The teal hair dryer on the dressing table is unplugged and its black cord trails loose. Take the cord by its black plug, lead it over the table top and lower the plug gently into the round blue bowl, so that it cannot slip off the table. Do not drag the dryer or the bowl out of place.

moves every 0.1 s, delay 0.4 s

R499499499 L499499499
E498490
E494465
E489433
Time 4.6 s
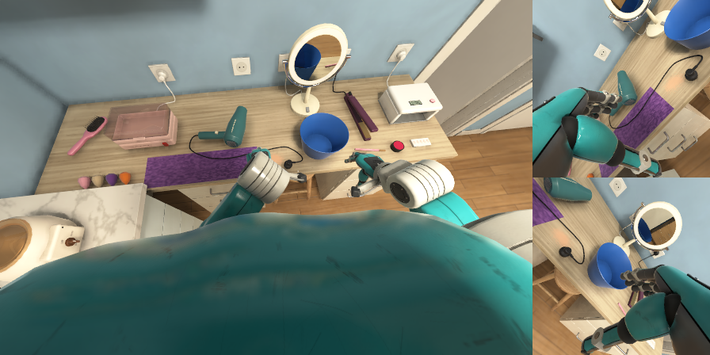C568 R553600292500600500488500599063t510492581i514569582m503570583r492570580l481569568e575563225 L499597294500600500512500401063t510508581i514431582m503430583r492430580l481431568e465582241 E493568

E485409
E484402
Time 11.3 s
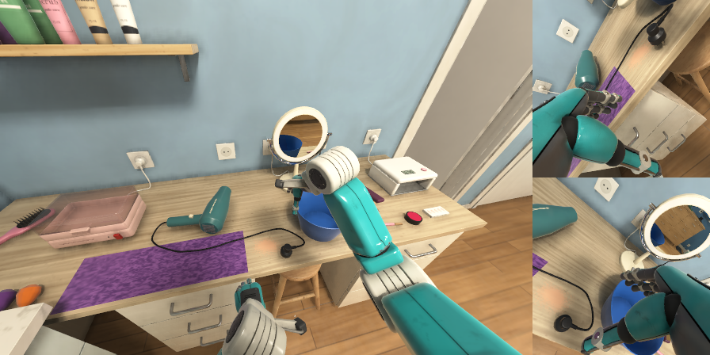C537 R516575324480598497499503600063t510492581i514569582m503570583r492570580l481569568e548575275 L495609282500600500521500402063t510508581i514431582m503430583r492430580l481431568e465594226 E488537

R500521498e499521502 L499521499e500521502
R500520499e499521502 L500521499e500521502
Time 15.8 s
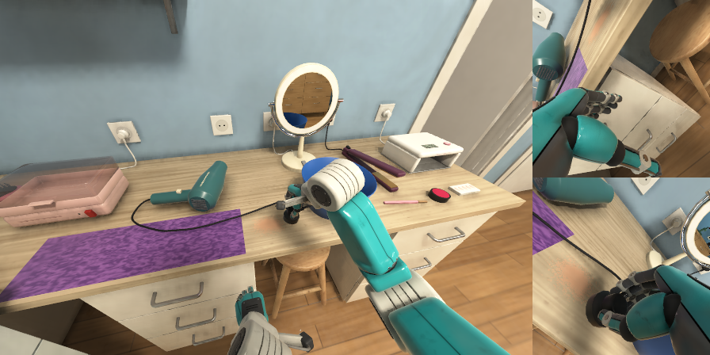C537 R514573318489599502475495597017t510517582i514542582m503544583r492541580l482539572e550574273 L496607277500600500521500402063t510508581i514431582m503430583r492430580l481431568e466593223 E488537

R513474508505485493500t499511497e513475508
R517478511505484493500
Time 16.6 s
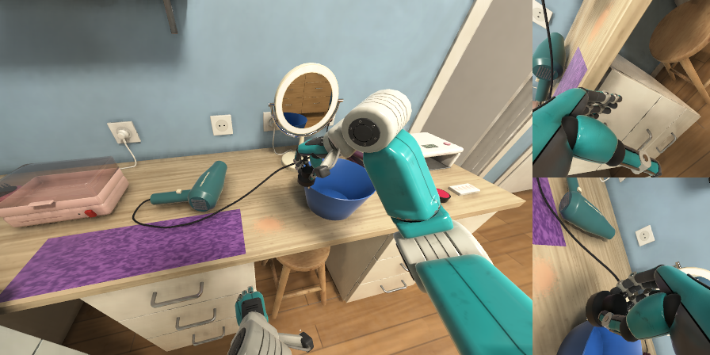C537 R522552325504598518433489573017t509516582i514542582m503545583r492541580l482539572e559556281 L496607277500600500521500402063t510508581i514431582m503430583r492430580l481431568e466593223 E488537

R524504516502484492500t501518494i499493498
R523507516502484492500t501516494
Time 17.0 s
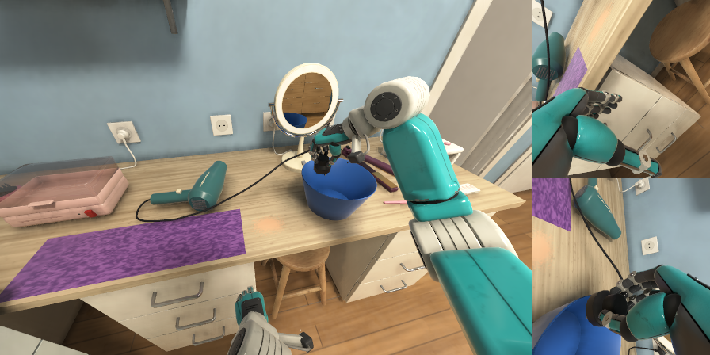C537 R533551332511597523417496556016t510517582i514542582m502545583r492541580l482539572e562551281 L496607277500600500521500402063t510508581i514431582m503430583r492430580l481431568e466593223 E488537

R510505505502492496500t500513496i500495498m501492496
R504502501i499496499m501492497
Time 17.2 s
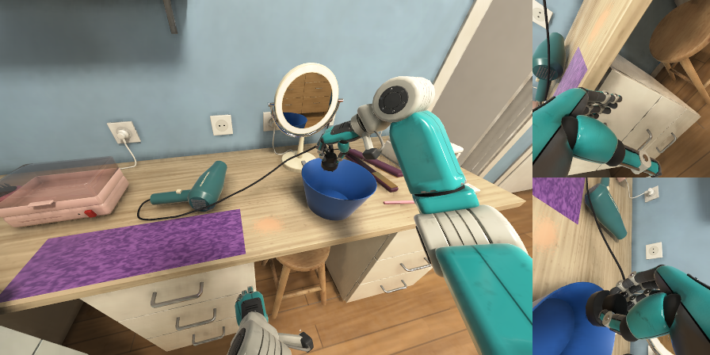C537 R538552336514596525411501546016t510517582i514542582m502545583r492541580l482539572e562549281 L496607277500600500521500402063t510508581i514431582m503430583r492430580l481431568e466593223 E488537

Rt500511497i499498500m500493497r500498499
Rt500510498m500494498
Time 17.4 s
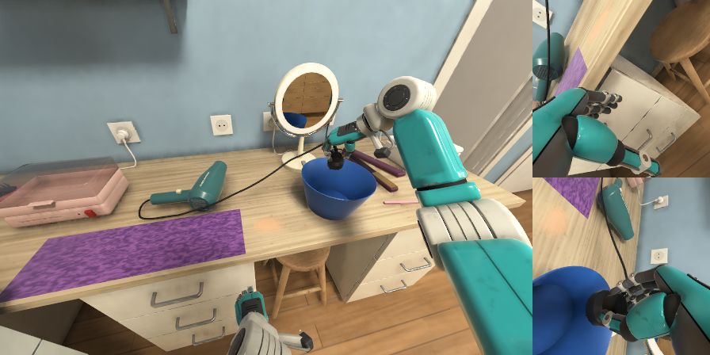C537 R542554339515595528407504536016t510517582i514542582m502545583r492541580l482539572e561547282 L496607277500600500521500402063t510508581i514431582m503430583r492430580l481431568e466593223 E488537

hold
R499501498500500499500i500497499
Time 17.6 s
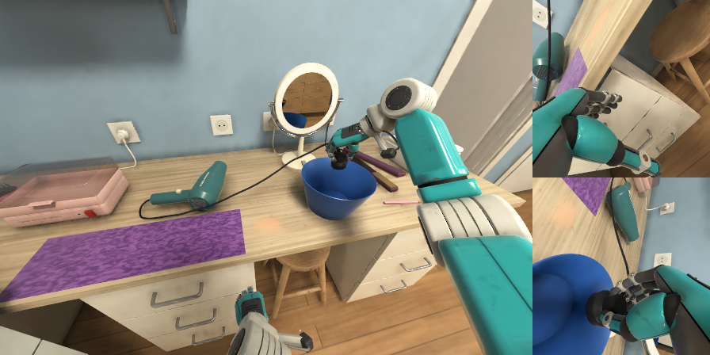C537 R544555340516594530405506532017t509516582i514542582m503544583r492541580l482539572e561547282 L496607277500600500521500402063t510508581i514431582m503430583r492430580l481431568e466593223 E488537

R501509500500497497500t500510497i500498499r500499500
R502519501500493494500t500509498
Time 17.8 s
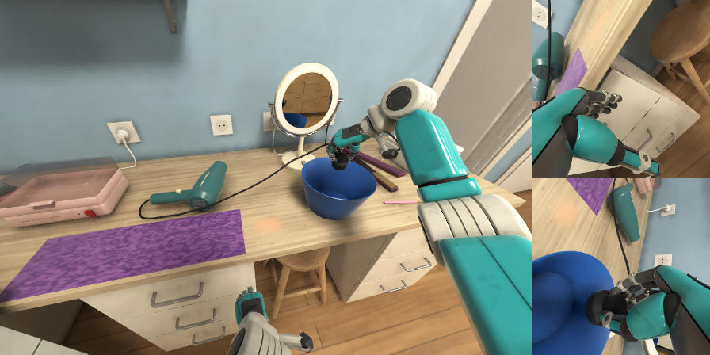C537 R544556340516594530405506532017t509516582i514543582m502544583r492541580l482539572e561547282 L496607277500600500521500402063t510508581i514431582m503430583r492430580l481431568e466593223 E488537

R503528501500489491500
R503533501499487489500t500511497i500497499m501493497r500498499
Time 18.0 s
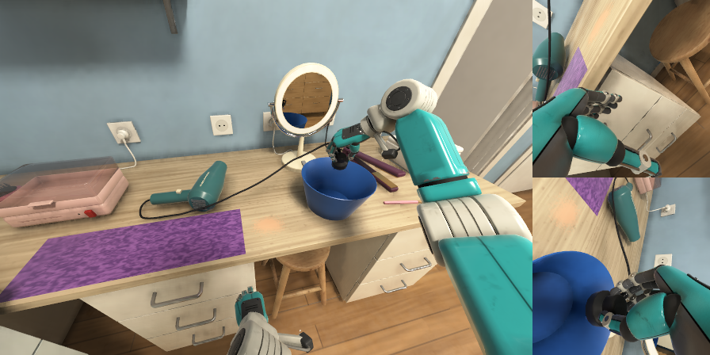C537 R544556340516594530405506532017t509516582i514542583m502544583r492541580l482539572e561547282 L496607277500600500521500402063t510508581i514431582m503430583r492430580l481431568e466593223 E488537

R502535501499487489500t501518494i500493498m501491496r501497499
R501534501500487490500t502522492i500491498m500490496
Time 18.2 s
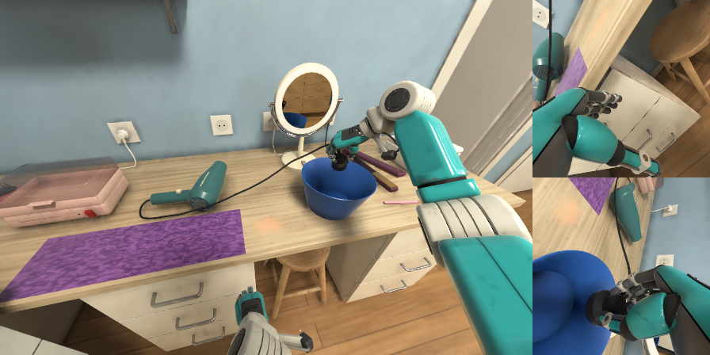C537 R545559341518594530405509529017t509516582i514543582m502545583r491541580l482539572e561548282 L496607277500600500521500402063t510508581i514431582m503430583r492430580l481431568e466593223 E488537

R501531499500489491500
R500528498500492493500t501523491i499491497m500489495l500499500
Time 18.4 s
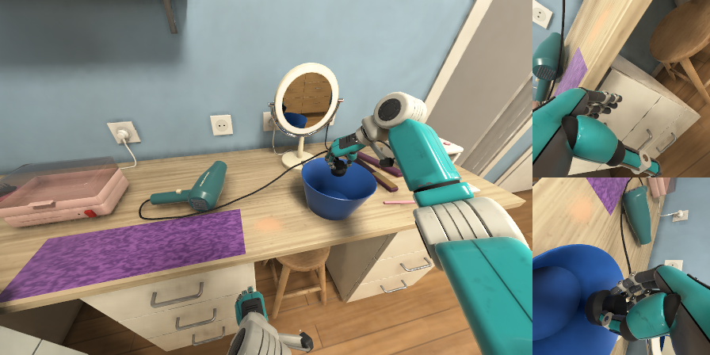C537 R546565341522592531403516520017t509516582i514543582m502545583r491541581l482539572e561550282 L496607277500600500521500402063t510508581i514431582m503430583r492430580l481431568e466593223 E488537

R500524498500496496500t499517494i499493498m501490496
R500521498t498517494
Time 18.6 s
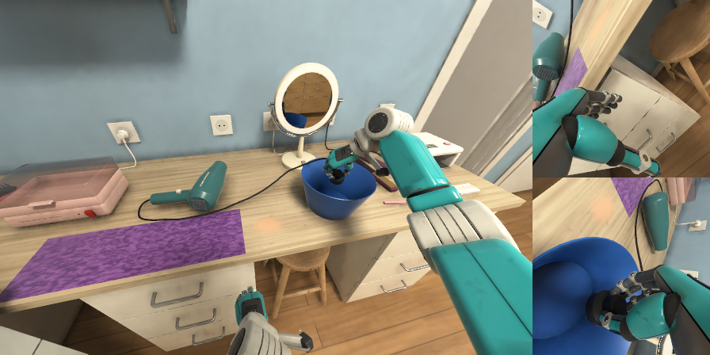C537 R546573342526591533403524511017t510516582i514542582m503544583r492540580l482539572e559552282 L496607277500600500521500402063t510508581i514431582m503430583r492430580l481431568e466593223 E488537

R500518498
R500515498r500499500
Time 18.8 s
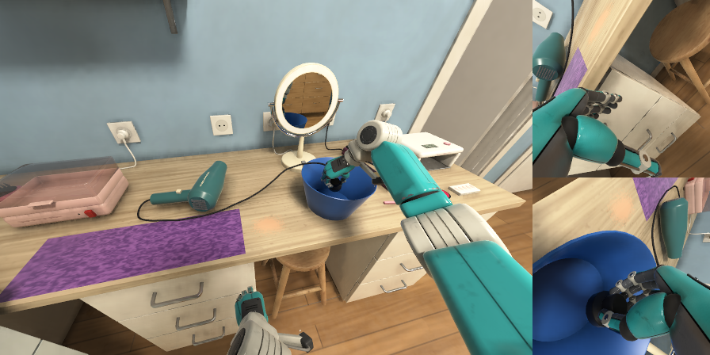C537 R547579342529589535405529504016t511518582i514542583m501544583r492540580l482539572e559554281 L496607277500600500521500402063t510508581i514431582m503430583r492430580l481431568e466593223 E488537

R500511498
R500508497
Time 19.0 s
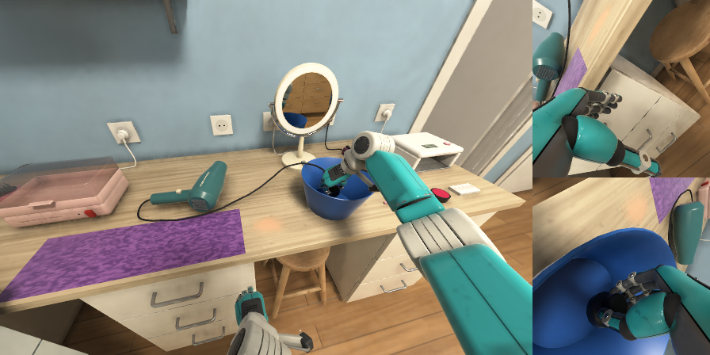C537 R547584343530589536405532501016t511517582i514542583m501544583r492539580l482538572e558555281 L496607277500600500521500402063t510508581i514431582m503430583r492430580l481431568e466593223 E488537

hold
hold
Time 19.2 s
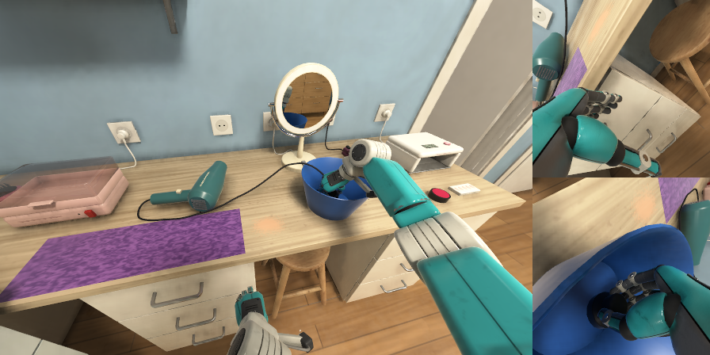C537 R547588343530589536405532501016t511517582i514542583m501544583r492539580l482538572e558557281 L496607277500600500521500402063t510508581i514431582m503430583r492430580l481431568e466593223 E488537

R499499498t497517494l500499500
hold
